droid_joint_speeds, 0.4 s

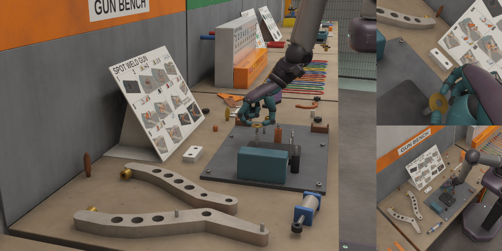R joints -60 63 -12 113 12 -32 27, 387 333 83, -1 13 -99, 93 36 4, 16, tips 17 24 107, 17 67 108, 6 44 67, -10 42 60, -22 41 54. Torso joints 901. Base. Camera 192 1502 487, 31 -90 -32, -95 -32 -1

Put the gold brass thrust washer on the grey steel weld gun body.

[-0.01, 0.04, 0.00, -0.02, 0.02, -0.01, -0.01, 0.86, 0.000, 0.000, 0.000, 0.000, 0.000, 0.000, 0.000, 0.000, 0.000, 0.000, 0.000, 0.000, 0.000, 0.000, 0.000, 0.000, 0.000, 0.000, 0.000]
